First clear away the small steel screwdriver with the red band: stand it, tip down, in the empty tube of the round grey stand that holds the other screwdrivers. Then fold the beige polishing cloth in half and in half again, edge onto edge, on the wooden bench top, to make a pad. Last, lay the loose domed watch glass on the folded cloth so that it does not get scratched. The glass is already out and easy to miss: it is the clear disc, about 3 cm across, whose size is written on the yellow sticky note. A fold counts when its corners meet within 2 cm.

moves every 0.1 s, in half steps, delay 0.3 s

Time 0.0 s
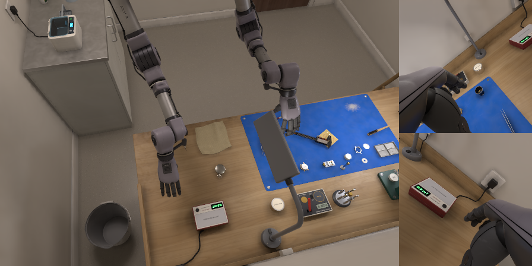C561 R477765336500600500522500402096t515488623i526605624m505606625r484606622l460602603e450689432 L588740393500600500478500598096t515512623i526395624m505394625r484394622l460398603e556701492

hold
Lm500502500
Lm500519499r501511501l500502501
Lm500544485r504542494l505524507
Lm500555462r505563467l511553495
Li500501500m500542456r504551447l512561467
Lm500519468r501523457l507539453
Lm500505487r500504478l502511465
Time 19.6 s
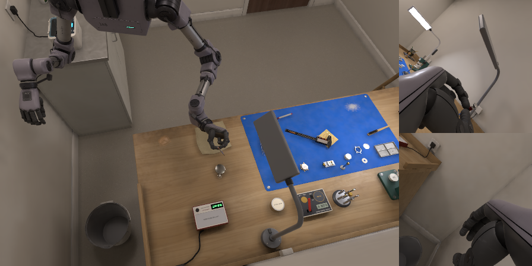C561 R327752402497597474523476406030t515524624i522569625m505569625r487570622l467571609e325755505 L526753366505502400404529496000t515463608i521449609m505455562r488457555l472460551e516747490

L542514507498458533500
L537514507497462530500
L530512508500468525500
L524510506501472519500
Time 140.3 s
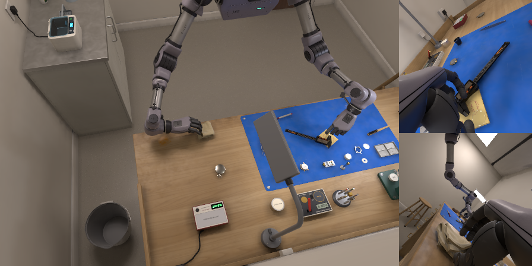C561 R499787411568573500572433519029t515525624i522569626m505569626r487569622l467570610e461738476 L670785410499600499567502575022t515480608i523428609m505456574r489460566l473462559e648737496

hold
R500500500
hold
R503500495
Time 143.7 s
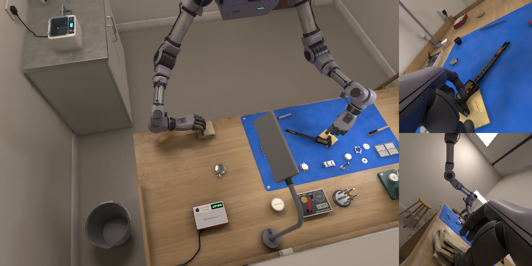C561 R503784413568573500572433519029t515525624i522569626m505569626r487569622l467570610e460740480 L670785410499600499567502575022t515480608i523428609m505456574r489460566l473462559e648737496

R506490501
R509490500
R511492501
R512496500
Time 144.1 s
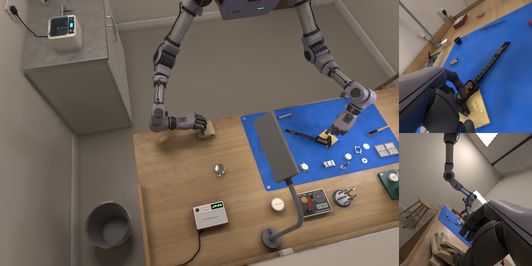C561 R505782413568573500572433519029t515525624i522569625m505569626r487569622l467570610e459740481 L670785410499600499567502575022t515480608i523428609m505456574r489460566l473462559e648737496

R511498501
hold
R502500501
hold
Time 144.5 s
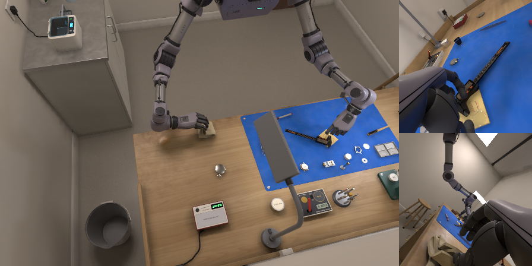C561 R507781413568573500572433519029t515525624i522569626m505569626r487569622l467570610e459741482 L670785410499600499567502575022t515480608i523428609m505456574r489460566l473462559e648737496

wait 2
R500494500
R500488500
R500486500
R500488500
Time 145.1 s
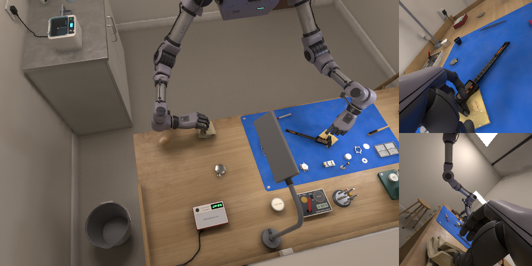C561 R507781413568573500572433519029t515525624i522569626m505569626r487569622l467570610e459741482 L670785410499600499567502575022t515480608i523428609m505456574r489460566l473462559e648737496

hold
hold
R500500500
hold
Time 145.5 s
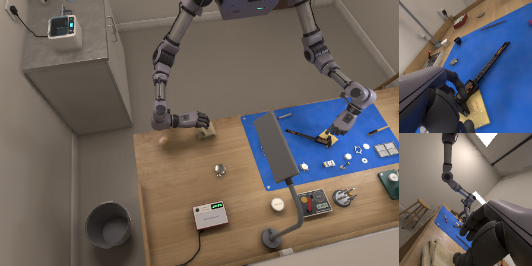C561 R507778413568573500572433519029t515525624i522569625m505569626r487569622l467570610e458740483 L670785410499600499567502575022t515480608i523428609m505456574r489460566l473462559e648737496

hold
R499500493
R498504483
R497506473
R497508469
R500512470
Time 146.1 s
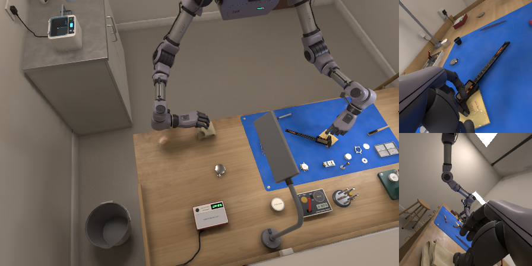C561 R507778413568573500572433519029t515525624i522569625m505569626r487569622l467570610e458740482 L670785410499600499567502575022t515480608i523428609m505456574r489460566l473462559e648737496

R505518475
R507518483
R506512490
R503508495
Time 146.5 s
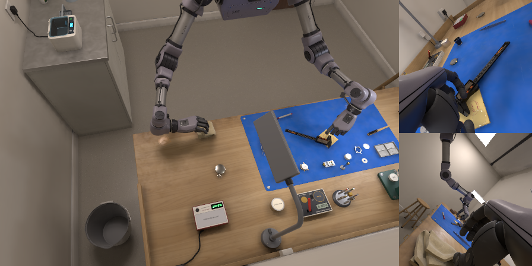C561 R507780407568573500572433519029t515525624i522569626m505569626r487569622l467570610e463739475 L670785410499600499567502575022t515480608i523428609m505456574r489460566l473462559e648737496

hold
hold
hold
R503500502
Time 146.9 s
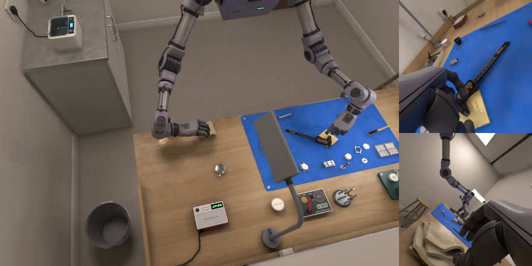C561 R508783404568573500572433519029t515525624i522569625m505569626r487569622l467570610e467738471 L670785410499600499567502575022t515480608i523428609m505456574r489460566l473462559e648737496

R507500504
R511500504
R511500504
R512500502
